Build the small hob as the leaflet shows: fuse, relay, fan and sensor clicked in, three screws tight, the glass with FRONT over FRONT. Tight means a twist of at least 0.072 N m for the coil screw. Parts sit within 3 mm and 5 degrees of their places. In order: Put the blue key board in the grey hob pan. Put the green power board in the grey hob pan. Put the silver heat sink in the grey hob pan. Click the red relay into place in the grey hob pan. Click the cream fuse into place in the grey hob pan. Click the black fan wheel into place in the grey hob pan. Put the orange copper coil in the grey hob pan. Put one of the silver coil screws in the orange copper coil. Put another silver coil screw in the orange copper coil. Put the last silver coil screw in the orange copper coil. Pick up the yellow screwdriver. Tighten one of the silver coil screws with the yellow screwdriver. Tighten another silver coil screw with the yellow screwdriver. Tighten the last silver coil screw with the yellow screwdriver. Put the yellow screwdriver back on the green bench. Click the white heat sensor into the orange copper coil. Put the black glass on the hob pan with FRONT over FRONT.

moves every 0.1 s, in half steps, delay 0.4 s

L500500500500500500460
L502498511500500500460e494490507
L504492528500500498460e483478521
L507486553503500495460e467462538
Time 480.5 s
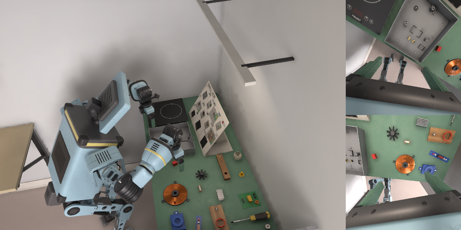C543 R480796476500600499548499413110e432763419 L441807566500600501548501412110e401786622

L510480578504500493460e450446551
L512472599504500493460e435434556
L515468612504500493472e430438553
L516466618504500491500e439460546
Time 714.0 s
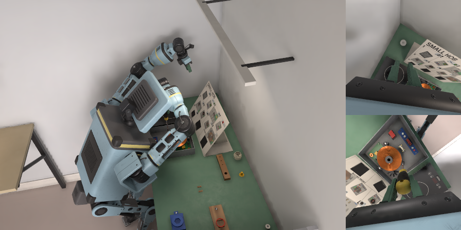C543 R465807582500600500405500531031e495772514 L506780653526596512544500410022e426767640

R503522508
R504526506
R501520503
R499514502
R500512500500508500500
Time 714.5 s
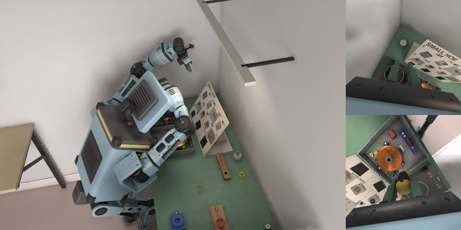C543 R465809582500600500405500532031e495773515 L506780653526596512544500410022e426767640

R500508500500548500500e498488495
R503506499500590500500e495478491
R503506499500612500500
R503506497499616502500e495480491
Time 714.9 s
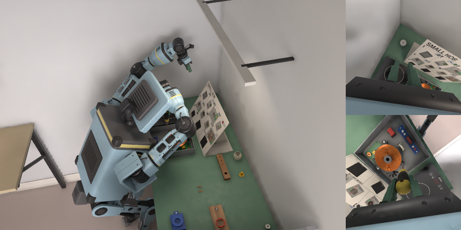C543 R466813583500600500405500532031e496775515 L506780653526596512544500410022e426767640

R503506497500616500500
R502506496500616500500e489470489
R502506496500616500500
R502506496498616499500e484468491
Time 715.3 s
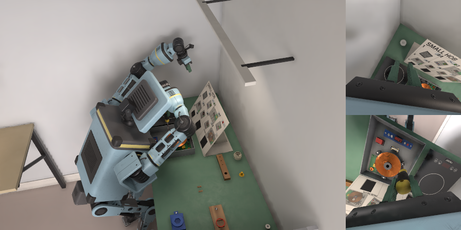C543 R466813583500600501445500584031e495770513 L506780653526596512544500410022e426767640

R502506496497616501500
R502506494498618499500e482468492
R501506494498618499500e477464492
R501506494498616499500
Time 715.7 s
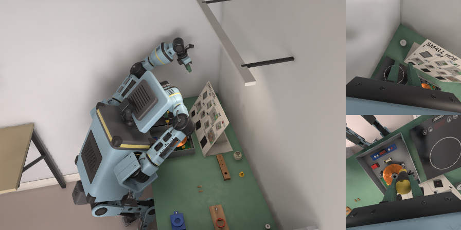C543 R467813583500600501528499596031e492763510 L506780653526596512544500410022e426767640

R500506496498610499500e474466495
R500506496497604501500
R498506495496602500500e486486503
R497506497496600498500e496500505
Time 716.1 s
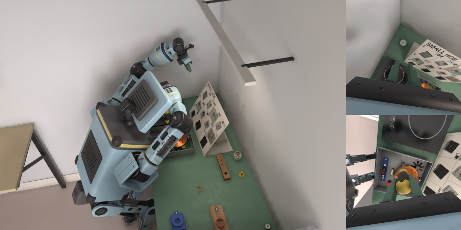C543 R467813582500600502592500540031e489756508 L506780653526596512544500410022e426767640

R497506497496600498500
R499506497497602501500e498502506
R499506497497602501500e506512507
R499506497497600501500e501506507
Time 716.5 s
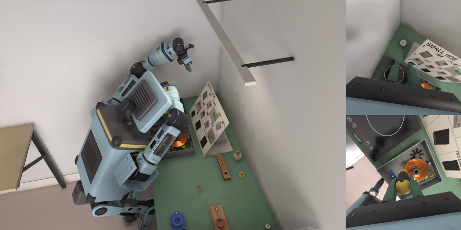C543 R466813582500600502593501464031e486752507 L506780653526596512544500410022e426767640

R498506499497600501500e499504506
R498506499498602499500e499502508
R498506499498602499500e497502507
R498506499497578501500
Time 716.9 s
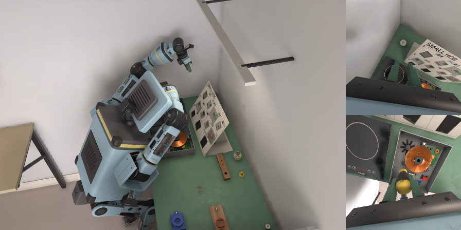C543 R466813582500600502543502410031e486753507 L506780653526596512544500410022e426767640

R500506500497538501500
hold
R499506497
hold
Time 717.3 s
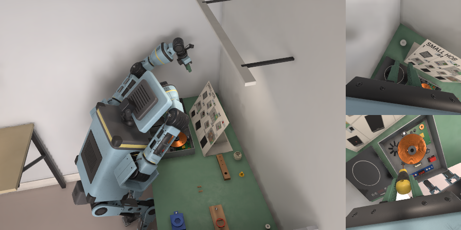C543 R465813582500600502471502404031e485752508 L506780653526596512544500410022e426767640

R499500497
R499492497e503504503
R499488497496474500500e511514505
R501490498497428501500e519524506
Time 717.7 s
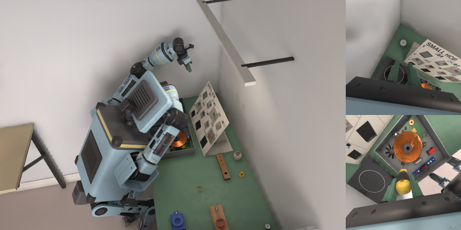C543 R465813582500600502462501407031e485752508 L506780653526596512544500410022e426767640

R501498498500396500500e524530504
R503500497500386500500
R503500499498384499500
R503498499497384501500e518532508
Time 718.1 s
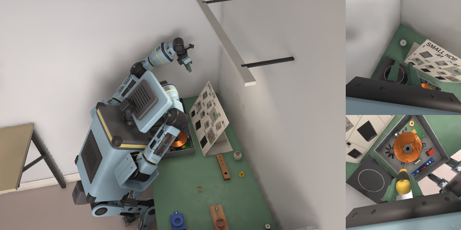C543 R465811582500600500477500403031e487755509 L506780653526596512544500410022e426767640

R500498500497386501500
R502498501500386500500e514528508
R502500501500384500500
R502500501500384500500e511528509
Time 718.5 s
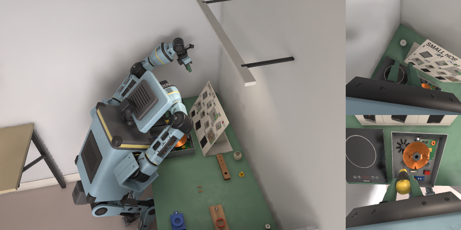C543 R466811581500600500558500419031e492763510 L506780653526596512544500410022e426767640

R501500503498386499500
R503500503498386499500
R501500503498384499500e504522511
R501500503500384500500
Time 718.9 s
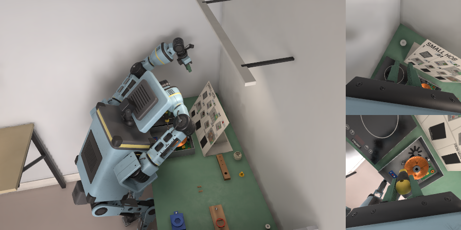C543 R466811581500600500600500492031e495769512 L506780653526596512544500410022e426767640

R498500504500384500500
R498500504498384499500e502522512
R498498504498386499500
R497498503498386499500e501518509
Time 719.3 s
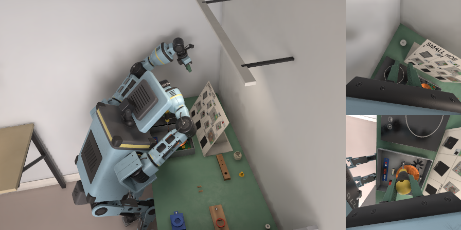C543 R467811582500600500571500571031e497775514 L506780653526596512544500410022e426767640

R497500503499384502500
R497500501500384500500e502516505
R497500501500384500500
R496500500498384499500
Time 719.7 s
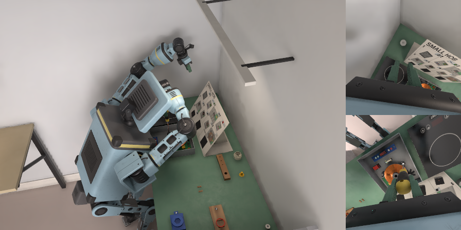C543 R467811583500600500492500600031e497780517 L506780653526596512544500410022e426767640

R497504501498412499500
R498512499500458500500
R500514500502514501500
R503508499500570500500
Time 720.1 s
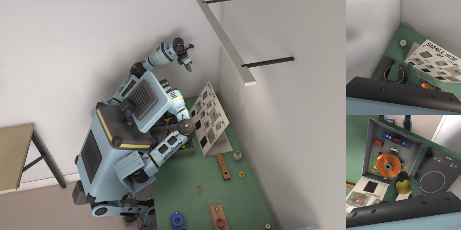C543 R466811583500600500419500558031e497784519 L506780653526596512544500410022e426767640

R504506502500606500500
R504506500500616500500
R503508497500618500500
R503508497500618500500e502486490
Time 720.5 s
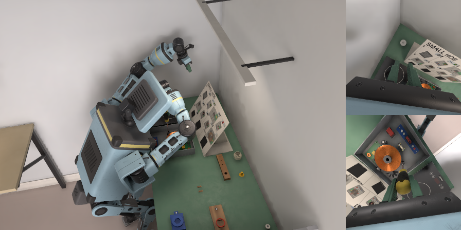C543 R466812583500600501411500545031e497785519 L506780653526596512544500410022e426767640

R503508497499618502500e499478491
R502508496499618502500
R500508496497618501500
R500508496497618501500e499484493
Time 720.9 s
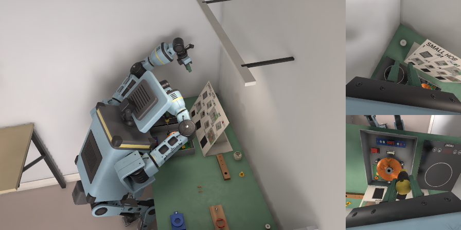C543 R467812583500600501475499597031e498783517 L506780653526596512544500410022e426767640

R501508494499618502500e498476490
R499508493498618504500e498478490
R498508495498616504500e496482494
R497508497497616503500e493480495
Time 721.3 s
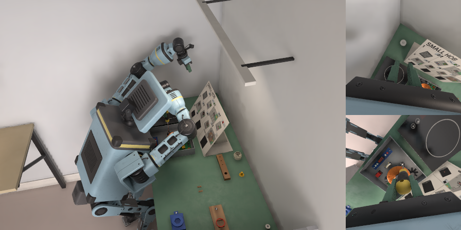C543 R467812583501600501558498582031e497779515 L506780653526596512544500410022e426767640

R495508496497618503500e493480495
R495508496499618502500e492476494
R494508498499618502500e490474493
R496508498498618504500e489474495
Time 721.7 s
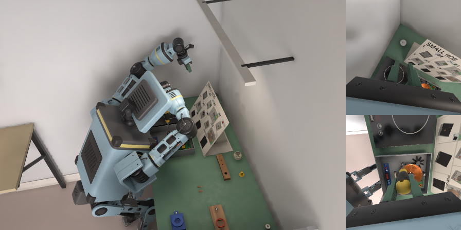C543 R467812582501600502600499509031e497773513 L506780653526596512544500410022e426767640

R500504500499618502500e487472494
R498502499497618501500
R498502499497618501500e480468496
R498502499498616499500
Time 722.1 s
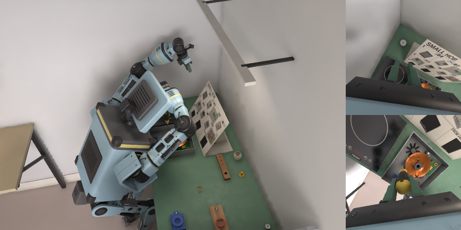C543 R466813582500600501571501430031e495768511 L506780653526596512544500410022e426767640

R499502497498590499500
R501502498497544501500
hold
R501502498496502500500
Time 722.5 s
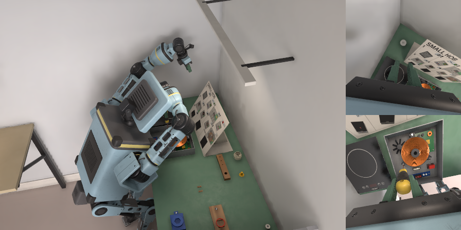C543 R465813582500600502491501400031e491761510 L506780653526596512544500410022e426767640

hold
hold
R500494496
R500488496497492501500e505508504
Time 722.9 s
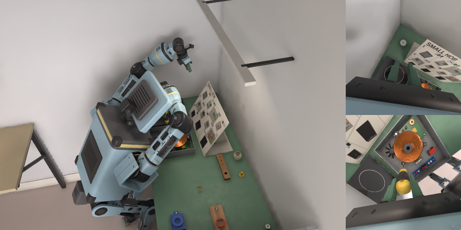C543 R465813582500600502462501407031e490760509 L506780653526596512544500410022e426767640

R501488494496452500500e514526508
R501496498498408499500e518534508
R503500499500390500500
R503498499500388500500
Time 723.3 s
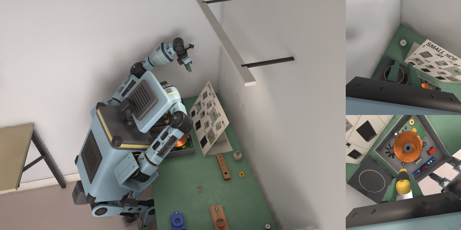C543 R465812582500600501463501407031e491760510 L506780653526596512544500410022e426767640

R503500499500392500500e509518504
R503500499498396499500
R504498500498394499500e507518505
R504500502497388501500
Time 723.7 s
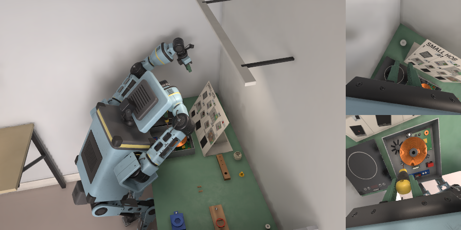C543 R466811581500600500528500404031e495768511 L506780653526596512544500410022e426767640

R503500503497386501500e505522509
R502500505500386500500
R501498503500384500500
R501500503500384500500e504526511
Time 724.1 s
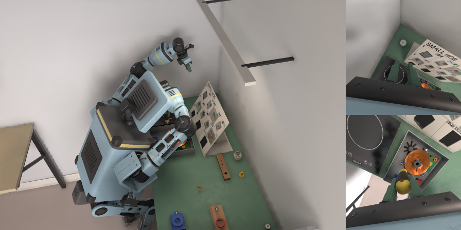C543 R467811581500600500589500454031e496772513 L506780653526596512544500410022e426767640

R500500504500386500500
R498500504498384499500e500518511
R498498504498384499500
R498500504500384500500
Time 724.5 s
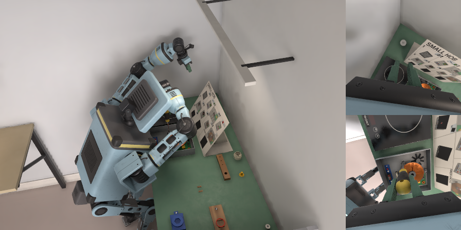C543 R467811582500600500592500538031e497778515 L506780653526596512544500410022e426767640

R498500504500386500500e498514510
R497500503500386500500
R495498502498386499500
R496500500498388499500e498504504
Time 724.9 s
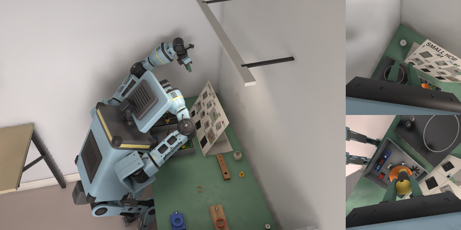C543 R467811583500600500531500595031e497782518 L506780653526596512544500410022e426767640

R497500501500390500500e500498500
R498498499500390500500e501486492
R498504499500414500500
R498512499500458500500
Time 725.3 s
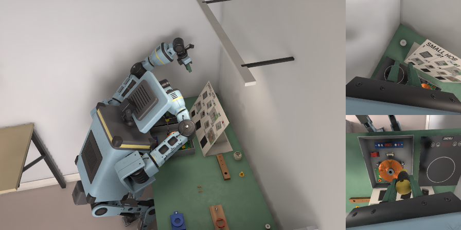C543 R466811583500600500448500585031e497785519 L506780653526596512544500410022e426767640

R500514500500516500500
R502508501500572500500
R504508500500604500500
R504508500500616500500e501488492
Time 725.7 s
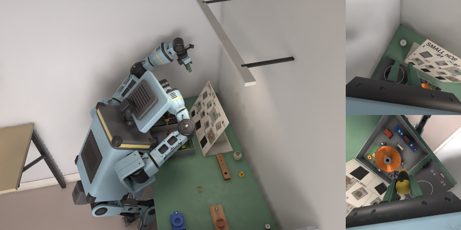C543 R466812583500600500406500533031e497784519 L506780653526596512544500410022e426767640

R505508498500618500500e500480489
R505508498500618500500e499480491
R503508497499618502500e501488492
R503508497497618501500e499484493
